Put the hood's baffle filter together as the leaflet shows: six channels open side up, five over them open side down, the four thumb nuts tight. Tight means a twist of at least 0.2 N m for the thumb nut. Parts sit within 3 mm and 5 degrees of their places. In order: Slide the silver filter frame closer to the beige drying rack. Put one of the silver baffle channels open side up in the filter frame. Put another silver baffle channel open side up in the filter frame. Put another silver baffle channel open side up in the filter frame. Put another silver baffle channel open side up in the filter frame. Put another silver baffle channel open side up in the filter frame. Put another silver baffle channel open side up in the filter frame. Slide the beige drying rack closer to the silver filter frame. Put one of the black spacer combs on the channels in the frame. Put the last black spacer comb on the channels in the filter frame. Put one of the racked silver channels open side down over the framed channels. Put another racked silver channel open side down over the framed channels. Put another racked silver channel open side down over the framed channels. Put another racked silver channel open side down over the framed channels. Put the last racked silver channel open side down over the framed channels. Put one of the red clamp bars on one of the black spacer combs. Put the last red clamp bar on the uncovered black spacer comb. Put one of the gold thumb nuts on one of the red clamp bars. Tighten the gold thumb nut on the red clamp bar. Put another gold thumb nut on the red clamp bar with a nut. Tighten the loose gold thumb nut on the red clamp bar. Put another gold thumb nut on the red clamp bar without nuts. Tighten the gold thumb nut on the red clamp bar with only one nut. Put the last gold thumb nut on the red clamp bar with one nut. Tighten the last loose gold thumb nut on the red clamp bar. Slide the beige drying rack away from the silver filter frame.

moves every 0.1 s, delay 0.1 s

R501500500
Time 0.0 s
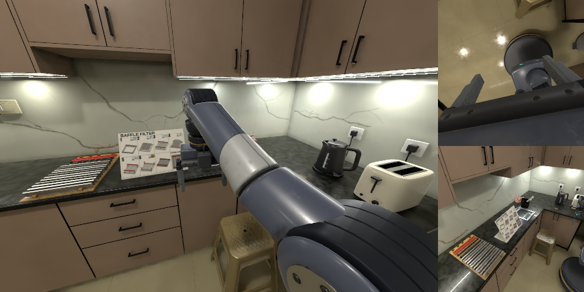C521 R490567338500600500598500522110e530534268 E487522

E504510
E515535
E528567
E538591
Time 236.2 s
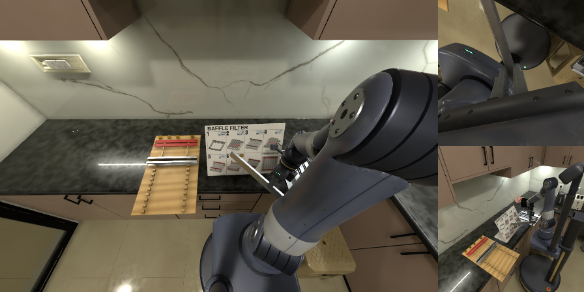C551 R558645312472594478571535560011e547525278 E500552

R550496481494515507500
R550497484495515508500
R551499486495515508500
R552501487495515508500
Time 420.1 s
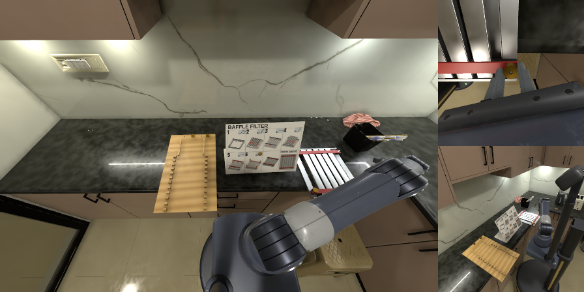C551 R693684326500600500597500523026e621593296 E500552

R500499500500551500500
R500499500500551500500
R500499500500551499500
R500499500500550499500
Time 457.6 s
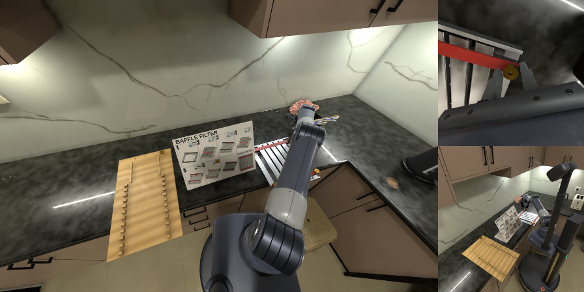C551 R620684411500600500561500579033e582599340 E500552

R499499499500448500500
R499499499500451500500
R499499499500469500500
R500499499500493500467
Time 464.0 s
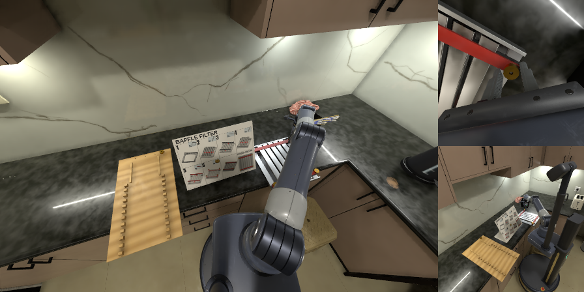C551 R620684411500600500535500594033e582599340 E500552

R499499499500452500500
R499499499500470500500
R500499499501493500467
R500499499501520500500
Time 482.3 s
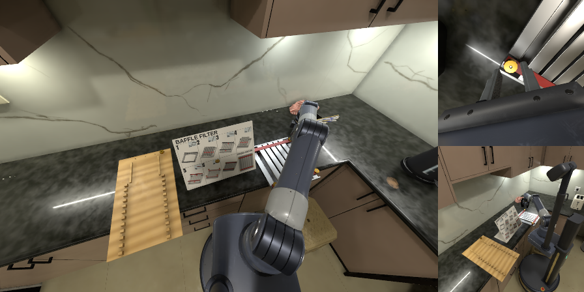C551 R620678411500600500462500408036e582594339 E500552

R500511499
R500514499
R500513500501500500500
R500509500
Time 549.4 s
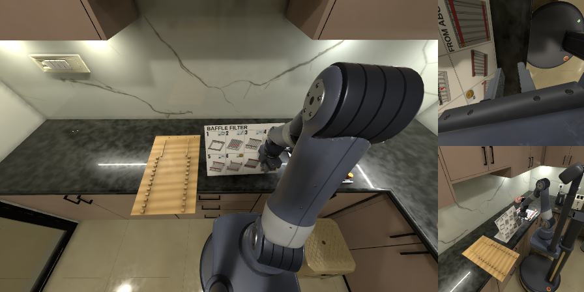C551 R553657340501600500534500406027e545529293 E500552

R446512493500481501500
R445512491500481501500
R446513490500481501500
R448513491500481501500
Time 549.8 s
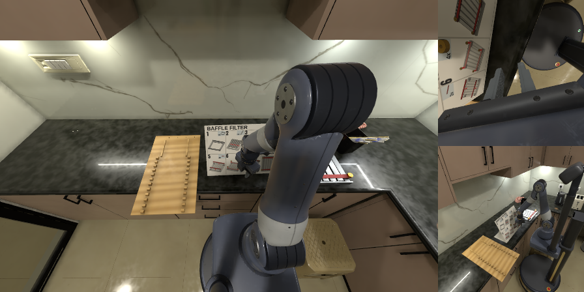C551 R533662336501600500557499418027e535530296 E500552

R448514491500481501500
R448514491500481501500
R447514489500481501500
R446513489500481501500
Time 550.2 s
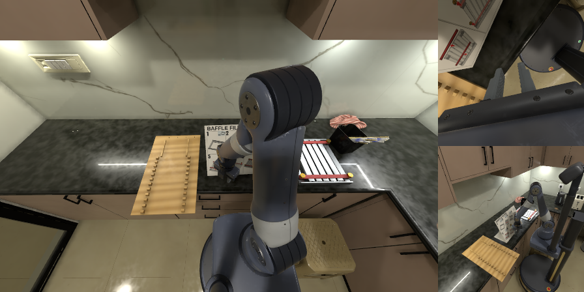C551 R507669331501600500581499441027e522533299 E500552

R447513490500481501500
R447514491500481501500
R445513491499481501500
R444511492499481501500
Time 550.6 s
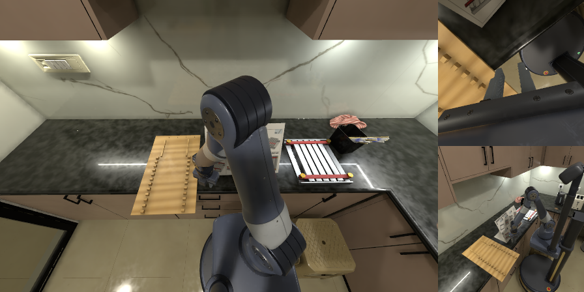C551 R484675327501600501594499467027e506539300 E500552

R446509494500481501500
R451508495500483501500
R464506497500487501500
R476504498500492501500
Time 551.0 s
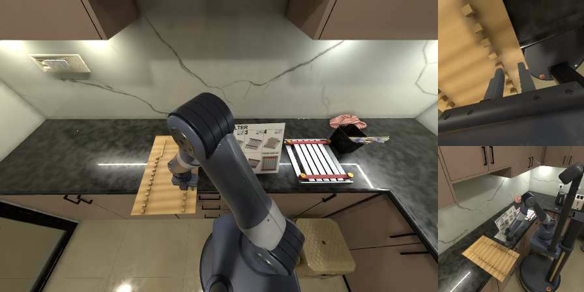C551 R461679323501600500600499494027e492546299 E500552

R489502499500496500500
hold
R500499500
hold
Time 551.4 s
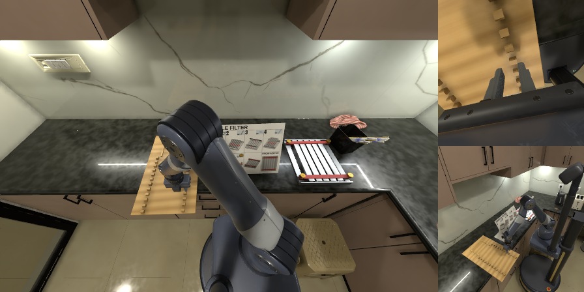C551 R455681323501600500600499502027e489548298 E500552

hold
hold
R502499501
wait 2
R501500500
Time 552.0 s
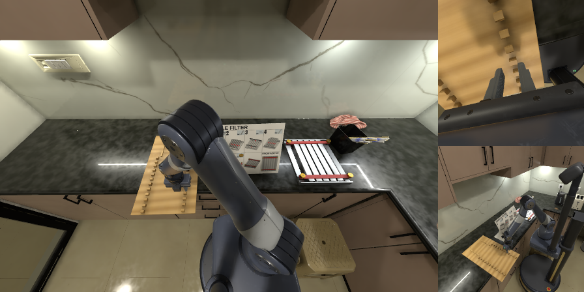C551 R455680323501600500600499502027e489548298 E500552

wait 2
R501507499
R502515499
R503520499500499501500
R504520499
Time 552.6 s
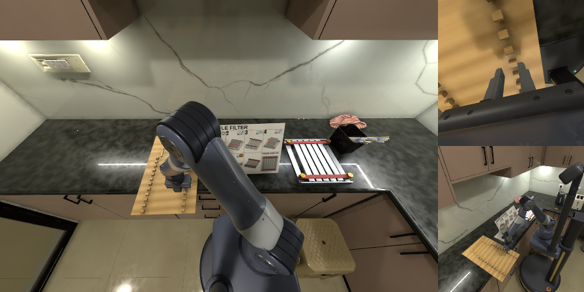C551 R455684323501600500600499502027e487550300 E500552

R503517499
R502513499
R501507499500500500500
hold
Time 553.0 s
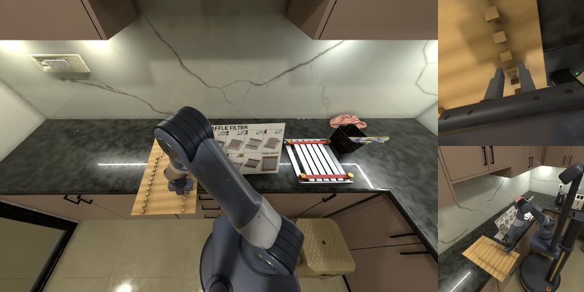C551 R456691323500600500600500503027e484556303 E500552

hold
R501499500500500500473
hold
hold
hold
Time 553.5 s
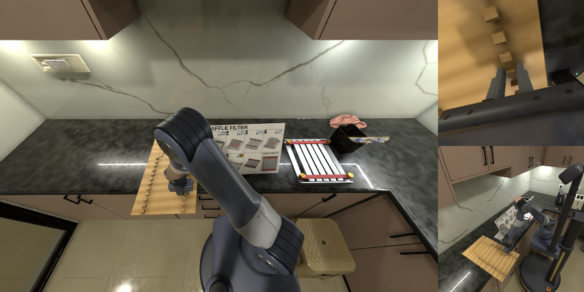C551 R456692323500600500600500503022e483556303 E500552

hold
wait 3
R498499503
R496499509
R492500517
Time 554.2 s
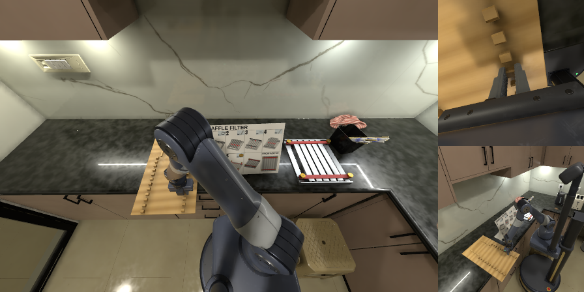C551 R456692323500600500600500503016e483556303 E500552

R489500521
R488500524
R488500525
R488500525
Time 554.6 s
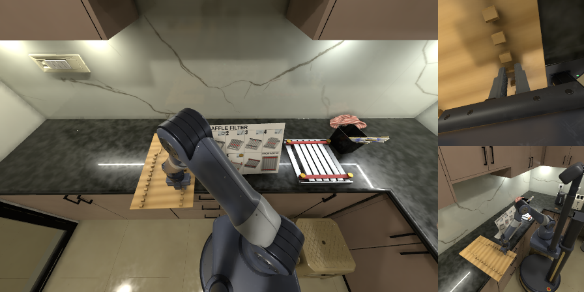C551 R452692330501600500600499503016e483559307 E500552

R488500524
R487500524
R487499524
R488499523
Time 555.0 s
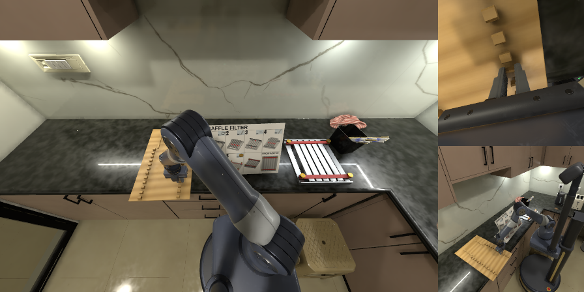C551 R447692340501600499600499503016e482564311 E500552

R490498520
R493498516
R496499510
hold
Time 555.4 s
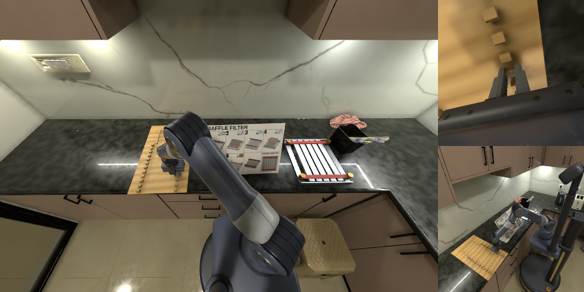C551 R442692349501600499600499503016e482568314 E500552

R499499502
hold
hold
R500499500501501500515
R500499500501501500511
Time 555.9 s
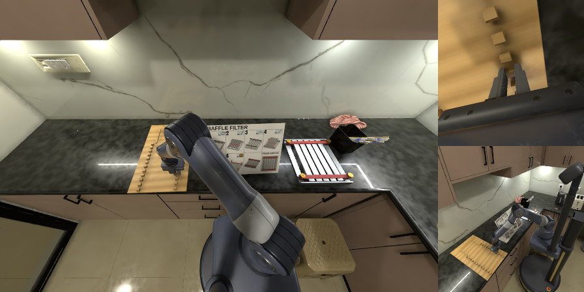C551 R441692351500600500600500503016e481569315 E500552

R501499499
hold
R501498499
R501493499
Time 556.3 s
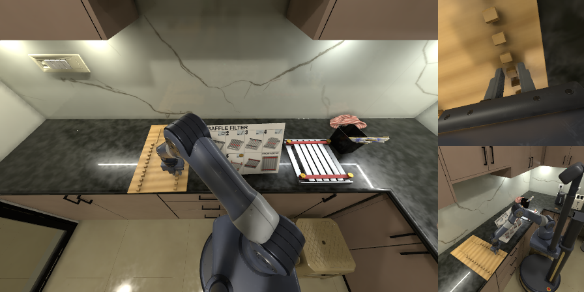C551 R441692351500600500600500502027e481569314 E500552

R502486499
R502478499
R502474499
R501478500
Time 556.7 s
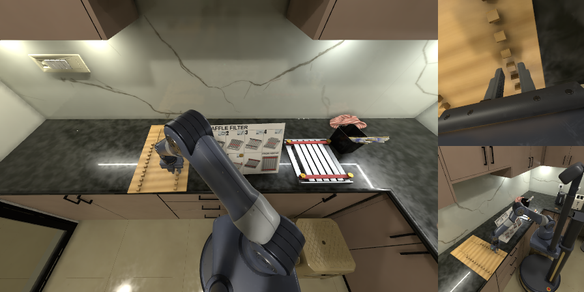C551 R441685351500600501600500502027e483565313 E500552

R501486500
R501493500
hold
hold
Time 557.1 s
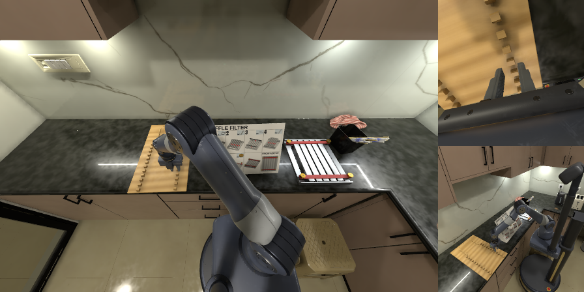C551 R441680351500600501600500502027e485561311 E500552

hold
R501491492500500500540
R500480483500500500540
R500469474500500501540
R500462469500500500539
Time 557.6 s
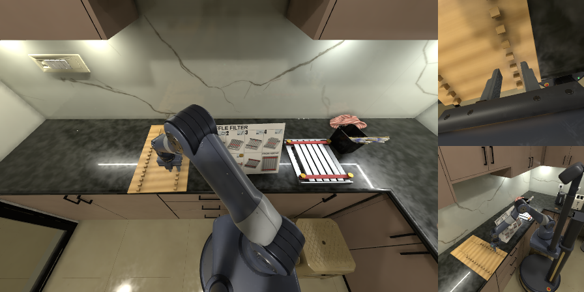C551 R441677349500600500600500502037e486557308 E500552

R501460468
R501462470
R502471478499500500500
R501482486
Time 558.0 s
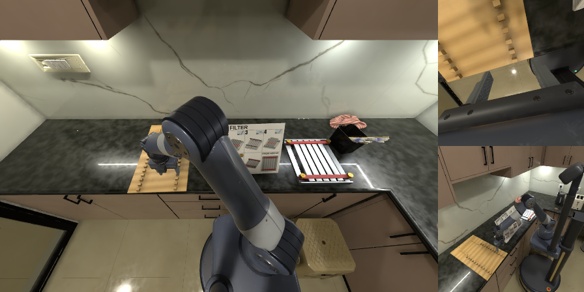C551 R441660335500600501600500502077e492545297 E500552

R501492494
R501497498
hold
hold
